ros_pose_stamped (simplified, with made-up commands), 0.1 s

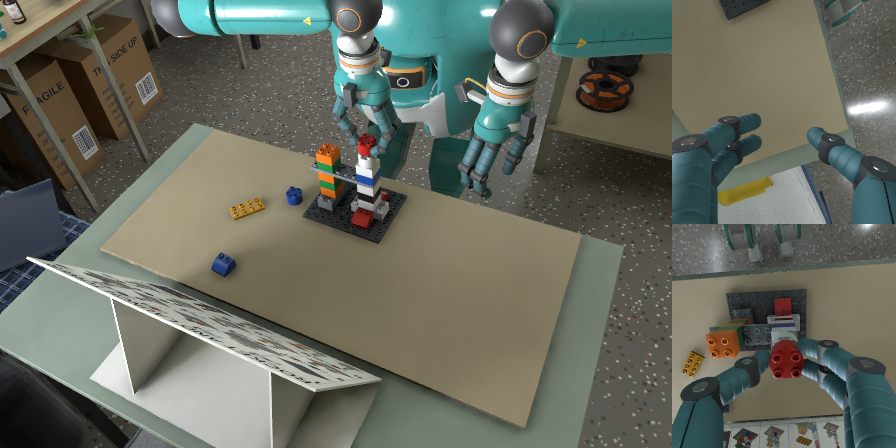R 396 30 184, -1 1 -100, 10 99 1, 23, tips 0 -20 145, 12 20 146, -12 21 147. L 435 248 202, 0 0 -100, -87 50 0, 43, tips 0 31 145, 12 -29 147, -12 -29 147. Base. Camera 1056 305 784, -59 -31 -75, -38 92 -8
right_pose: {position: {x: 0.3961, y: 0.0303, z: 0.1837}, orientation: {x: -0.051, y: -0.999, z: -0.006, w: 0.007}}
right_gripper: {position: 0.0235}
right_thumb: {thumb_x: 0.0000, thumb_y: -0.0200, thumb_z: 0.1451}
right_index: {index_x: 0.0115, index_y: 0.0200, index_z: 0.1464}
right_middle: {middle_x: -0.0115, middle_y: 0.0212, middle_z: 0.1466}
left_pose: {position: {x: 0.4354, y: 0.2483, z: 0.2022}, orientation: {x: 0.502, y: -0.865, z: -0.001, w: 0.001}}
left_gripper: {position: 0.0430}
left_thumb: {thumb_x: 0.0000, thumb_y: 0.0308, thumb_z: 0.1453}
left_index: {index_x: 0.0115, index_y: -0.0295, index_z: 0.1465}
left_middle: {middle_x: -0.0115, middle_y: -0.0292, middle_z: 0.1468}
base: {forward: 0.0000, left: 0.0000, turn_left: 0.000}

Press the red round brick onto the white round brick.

right_pose: {position: {x: 0.3963, y: 0.0298, z: 0.1812}, orientation: {x: -0.051, y: -0.999, z: -0.006, w: 0.007}}
right_gripper: {position: 0.0090}
right_thumb: {thumb_x: 0.0000, thumb_y: -0.0098, thumb_z: 0.1422}
right_index: {index_x: 0.0115, index_y: 0.0127, index_z: 0.1444}
right_middle: {middle_x: -0.0115, middle_y: 0.0126, middle_z: 0.1444}
left_gripper: {position: 0.0433}
left_thumb: {thumb_x: 0.0000, thumb_y: 0.0310, thumb_z: 0.1453}
left_index: {index_x: 0.0115, index_y: -0.0291, index_z: 0.1464}
left_middle: {middle_x: -0.0115, middle_y: -0.0293, middle_z: 0.1467}
base: {forward: 0.0002, left: 0.0000, turn_left: 0.000}
